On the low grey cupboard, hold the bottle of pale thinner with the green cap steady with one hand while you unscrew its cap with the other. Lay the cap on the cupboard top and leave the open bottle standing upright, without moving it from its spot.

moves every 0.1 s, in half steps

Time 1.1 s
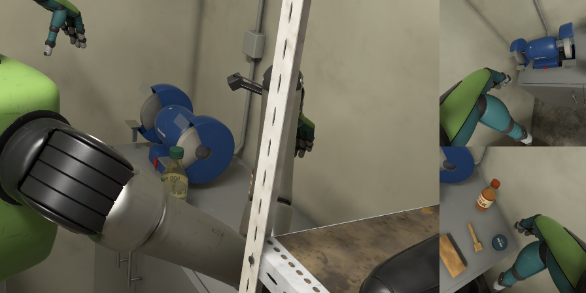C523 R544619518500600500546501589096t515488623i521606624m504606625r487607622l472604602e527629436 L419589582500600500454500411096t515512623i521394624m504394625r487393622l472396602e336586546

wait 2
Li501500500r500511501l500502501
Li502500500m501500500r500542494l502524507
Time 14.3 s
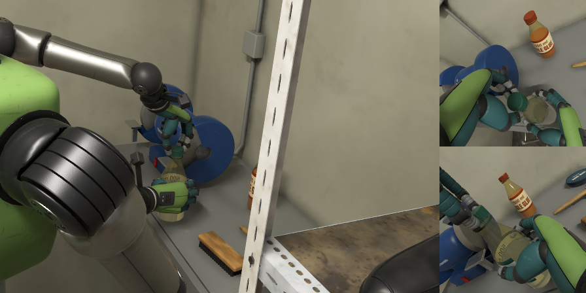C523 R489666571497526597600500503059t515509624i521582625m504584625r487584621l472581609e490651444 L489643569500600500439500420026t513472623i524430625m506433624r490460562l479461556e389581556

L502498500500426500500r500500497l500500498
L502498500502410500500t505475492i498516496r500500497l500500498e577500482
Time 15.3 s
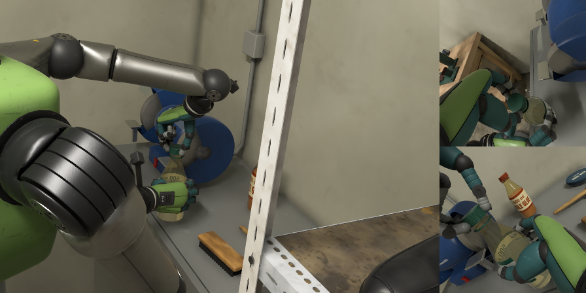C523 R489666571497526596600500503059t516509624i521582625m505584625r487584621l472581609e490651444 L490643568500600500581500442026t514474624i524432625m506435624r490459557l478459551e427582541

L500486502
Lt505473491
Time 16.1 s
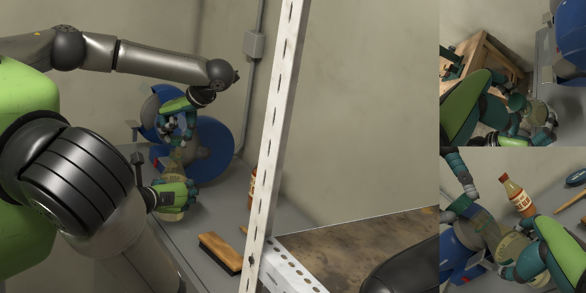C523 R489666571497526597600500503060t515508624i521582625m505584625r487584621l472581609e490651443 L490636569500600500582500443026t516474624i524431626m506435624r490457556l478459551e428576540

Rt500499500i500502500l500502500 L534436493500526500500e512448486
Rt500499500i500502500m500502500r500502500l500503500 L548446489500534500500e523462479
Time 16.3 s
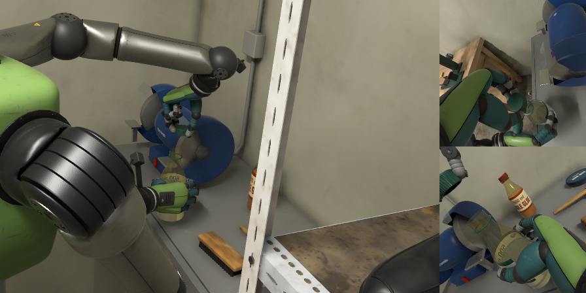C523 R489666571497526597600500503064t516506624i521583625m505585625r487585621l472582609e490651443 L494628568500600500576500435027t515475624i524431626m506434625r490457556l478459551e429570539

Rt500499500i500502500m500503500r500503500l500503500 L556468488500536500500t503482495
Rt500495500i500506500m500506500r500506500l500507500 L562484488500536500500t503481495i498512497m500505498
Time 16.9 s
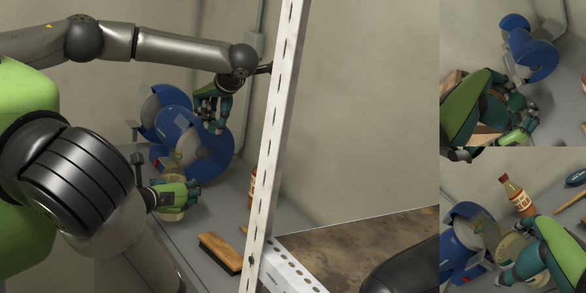C523 R489665570497526597600500503094t515492624i521600626m505601626r487601621l472600605e490651443 L513626564499600499543500410026t516474624i524431625m506434624r490457556l478459551e439571531

R501496464i500506499r500506500l500505497 L534546493500536498500t504468488i497520494m499512496e498544506
R500494446 L524554495502538500500t504467487i497522493m500513495e488546514
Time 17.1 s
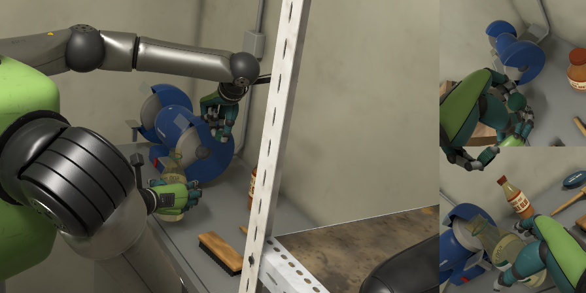C523 R489665567497526597600500503096t515488623i521603625m504606625r487605621l473601604e491653439 L517631563499600499530500405026t515473623i523430625m505435624r490457556l478459551e439576531

R502492430 L514560498502536498500
R498490418500502500500 L506564500500536498500t504472490i498519494m500510496
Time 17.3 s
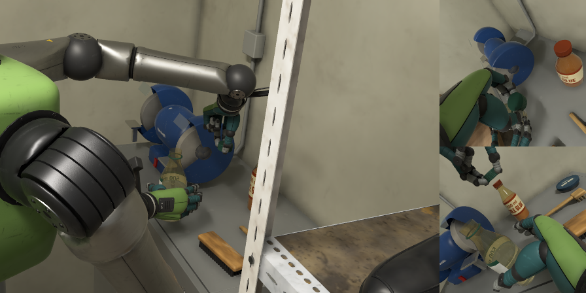C523 R490664559497526596600500503096t515488623i521604625m504606625r487607621l473602603e494655433 L518637563499600500517500401026t515473624i524431625m506435624r490457556l478459551e437580533

R483490409500514500500e498526436 L502568500500538500500t503476492i498517495m500508497
R466492411502524500500e471526451 L500568500500536500500t504474491
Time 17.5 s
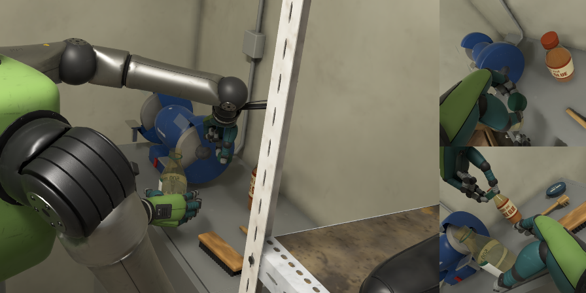C523 R488663549502527596600500498096t515488623i521605625m504606625r487607621l473602603e494658425 L519644563499600500502500400026t515474624i524431625m506435624r490457556l478459551e434584536

R456496427502524500500e455524467 L498574502500536500500t503481495i498514497m500505499l500499500
R454500445502522500500e451520481 L500584500498534500500t503479494i498515496m500506498
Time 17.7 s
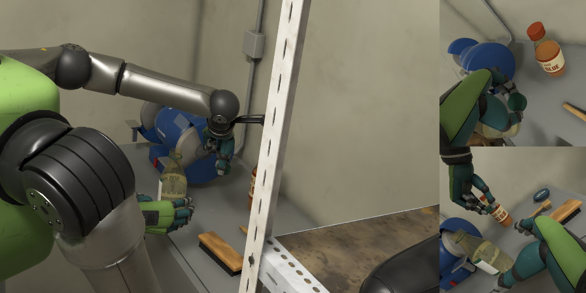C523 R484663540510526596599500489096t515487623i521605625m504606625r487607621l473602603e489661421 L519653563499600500488500401026t515474624i524431626m506435625r490457556l478458551e431587538

R465500465500514498500 L500592502500524498500t503478494i498516496m500507498
R477500479500508500500 L500602502500512498500t503476492i498516495m500508497
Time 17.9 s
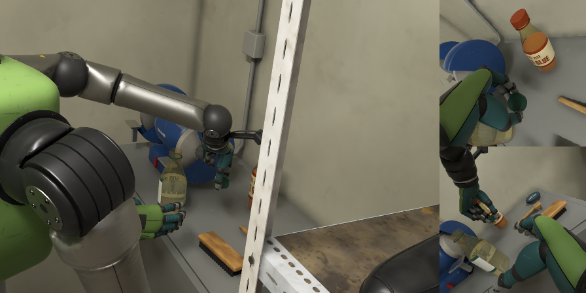C523 R480663536516526595599500484096t515487623i521605625m504606625r487607621l473602603e485662420 L519662563499600500479500402026t515474624i524431626m506435625r490457556l478458551e429593538

L500604502e511552480
L502596500
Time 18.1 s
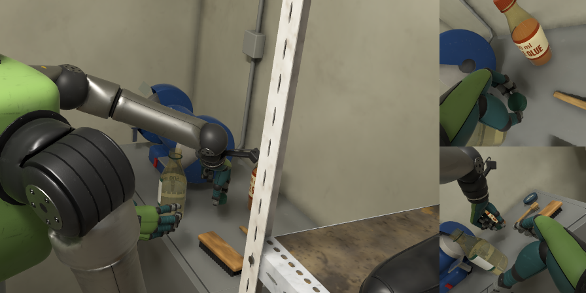C523 R479663535517526595598500482096t515487623i521605625m504606625r487607621l473602603e484663420 L519674563499600500477500403026t514474624i524431626m506435625r490457556l478458551e430599536

R500500500 L502570500
L500546500
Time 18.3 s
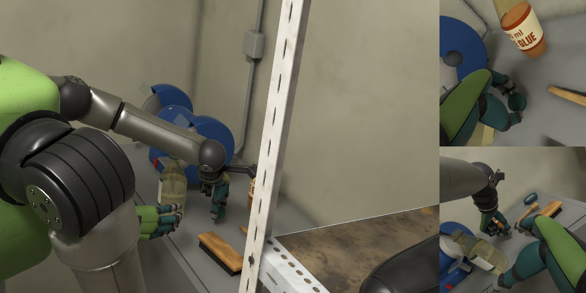C523 R479663535517526595598500482096t515487623i521605625m504606625r487607621l473602603e484663420 L519682563499600499477499403026t514474624i524431626m506435625r490457556l478458551e432603533

L500528502t504479494i497515496m500507498
L500522500t503483495i498513496m500505498
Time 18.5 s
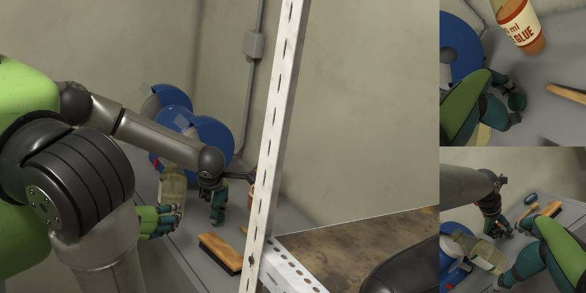C523 R479663535517526595598500482096t515487623i521605625m504606625r487607621l473602603e484663420 L519686563500600500477500403026t514474624i524431626m506435625r490457556l478458551e433605531

L500516500
L500514500
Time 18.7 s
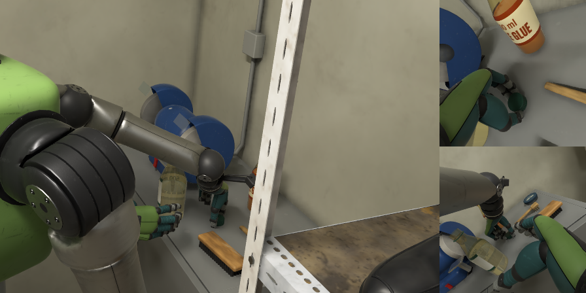C523 R479663535517526595598500482096t515487623i521605625m504606625r487607621l473602603e484663419 L519688563500600500477500403027t515474624i524431625m506435625r490457556l478458551e433607531

L500510500t503482495i498513497
Lt504476493i497515496m500507498
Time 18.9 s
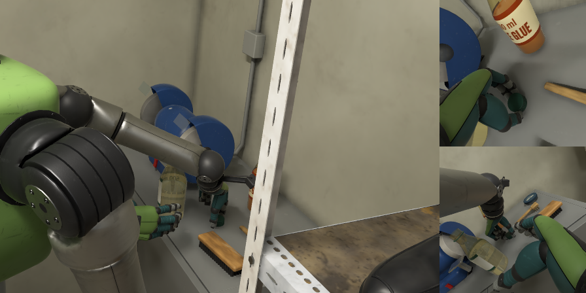C523 R479663534517526595598500482096t515487623i521605625m504606625r487607621l473602603e484663419 L519688563500600500477500403027t514475624i524432625m506435625r490457556l478458551e433607530

Lt505471490i497517495m500509497
Lt505468488i497519494m500511496
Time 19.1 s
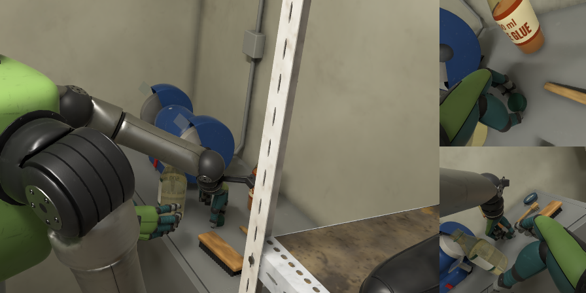C523 R479663535517526595598500482096t515487623i521605625m504606625r487607621l473602603e484663420 L519688563500600500477500403026t514474624i524432625m506435625r490457556l478458551e433607530

L498508500t504476493i498514496m500508497
L498506500t501492498i499505499m500503499
L498502500t500501500i500499500m500499500
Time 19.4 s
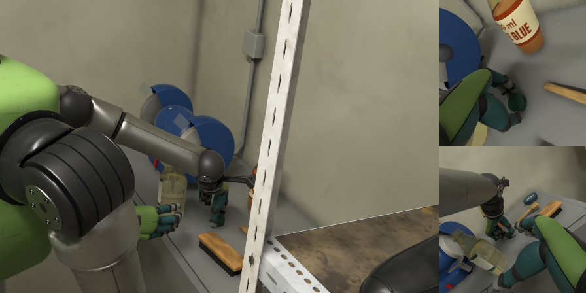C523 R479663535517526595598500482096t515487623i521605625m504606625r487607621l473602603e484663420 L519688563500600500477500403026t514474624i524431625m506435625r490457556l478458551e433607530

Lt500502500i500499500m500498500
Lt500502500i500498500m500498500
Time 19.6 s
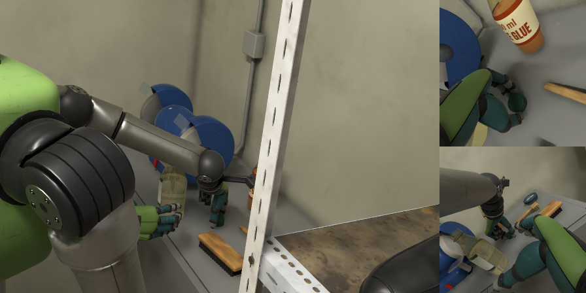C523 R479663535517526595598500482096t515487623i521605625m504606625r487607621l473602603e484663420 L519688563500600500477500403030t514476624i524430625m506434625r490457556l478458551e433607531

Lt500502500i500498500m500497500
L498500500t500506500i500494500m500492500r500501501l500501501
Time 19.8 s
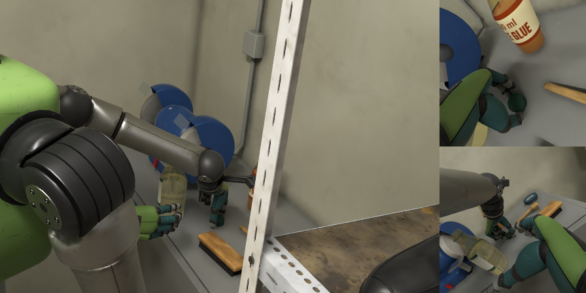C523 R479663535517526595598500482096t515487623i521605625m504606625r487607621l473602603e484663420 L519688563500600500477500403031t514477624i524429625m506432625r490457556l478458551e433607531

L498492500t500513500i500487500m500486500r500500503l501503503
L500476498t501515500i500484499m500487500r500501504l500501503
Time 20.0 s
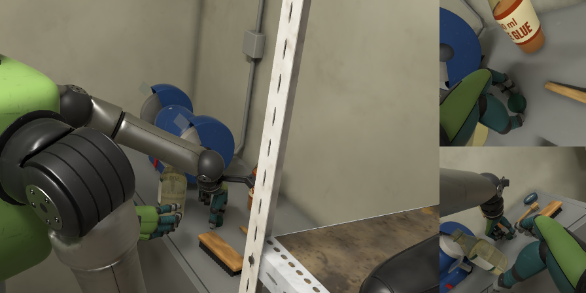C523 R479663535517526595598500482096t515487623i521605625m504606625r487607621l473602603e484663420 L518687563500600500477500403043t514482624i524424625m506426625r490458557l478459552e432606531

L500452496t501508500i500492500r500502507l501502505
L498432492t501501500i500499500e487456528
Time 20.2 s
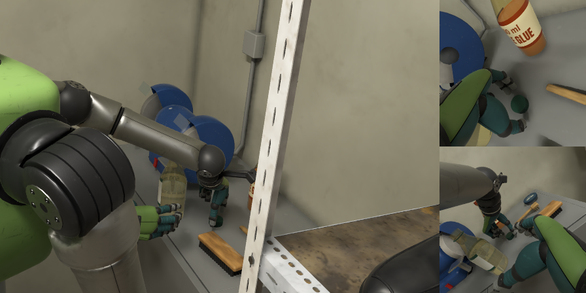C523 R479663535517526595598500482096t515487623i521605625m504606625r487607621l473602603e484663420 L519682562500600500477500403059t515491624i524415625m506418625r490459561l478460554e431604533

L496416486r500501505l500500502e485444530
L495404476t500501500i500500501m500498500r500500502l500500502
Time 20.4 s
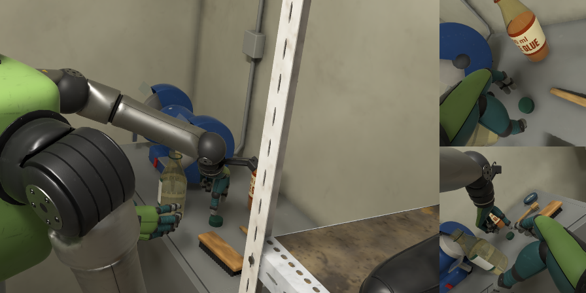C523 R479663535517526595598500482096t515487623i521605625m504606625r487607621l473602603e484663419 L518673561500600500477500403057t515489624i524416625m506417625r490460564l479461557e430598536

L493404470t500505500i500496500m500495500r500500502
L493406464
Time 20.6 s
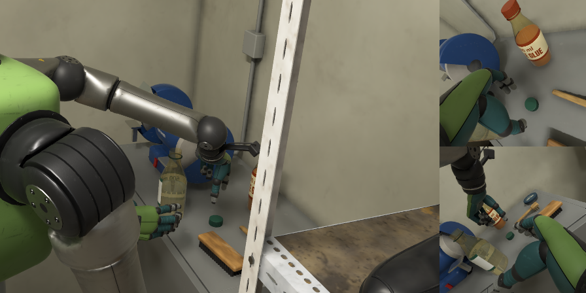C523 R479663535517526595598500482096t515487623i521605625m504606625r487607621l473602603e484663419 L518662558501600500477500403061t515491624i524415626m506416625r490460565l478461558e428592539

L493418464l500500502e492452514
L493430468
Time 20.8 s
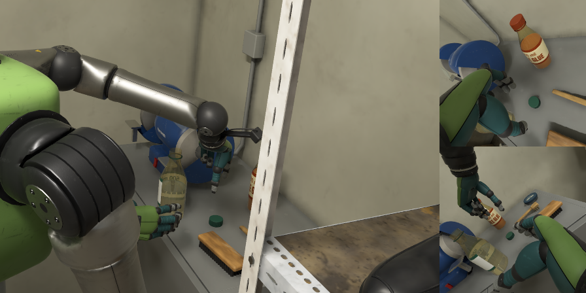C523 R479663535517526595598500482096t515487623i521605625m504606625r487607621l473602603e484663419 L517653554501600500477501403066t515494624i524413625m506413625r490460566l478461558e426587541

L495450476l501500501
L498470486
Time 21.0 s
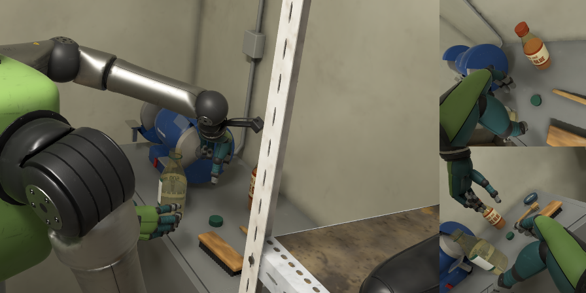C523 R479663535517526595598500482096t515487623i521605625m504606625r487607621l473602603e484663419 L516647551500600500477500403067t515494624i524412625m506413625r490460566l478461559e426584541

L498486494
hold
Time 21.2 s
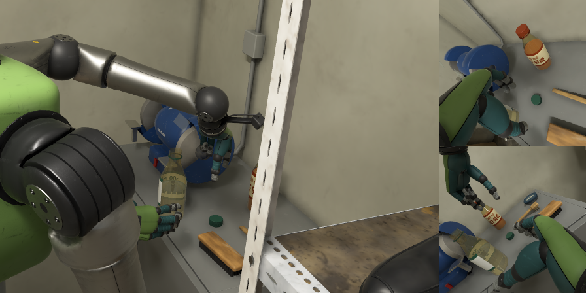C523 R479663535517526595598500482096t515487623i521605625m504606625r487607621l473602603e484663419 L516645551500600500477500403067t515494624i524412625m506413625r490460566l479461559e426583542

L500500500
hold
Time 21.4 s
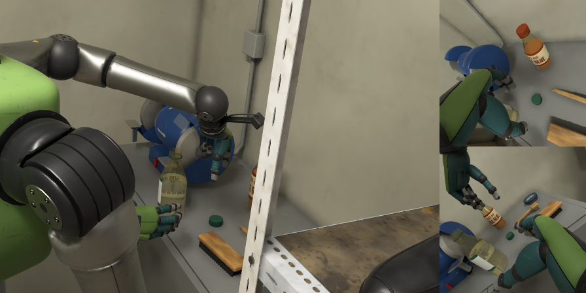C523 R479663535517526595598500482096t515487623i521605625m504606625r487607621l473602603e484663420 L516645551500600500477500403067t515494624i524412625m506413625r490460566l479461559e426583542

hold
hold
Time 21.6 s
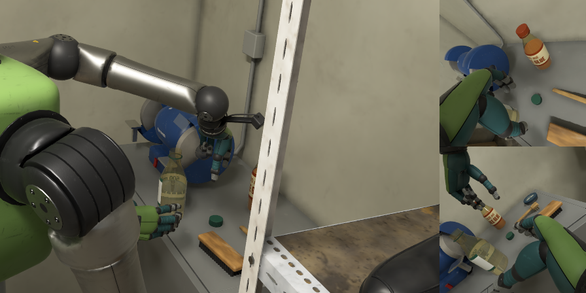C523 R479663535517526595598500482096t515487623i521605625m504606625r487607621l473602603e484663420 L516645551500600500477500403067t515494624i524412625m506413625r490460566l479461559e426583541

hold
hold
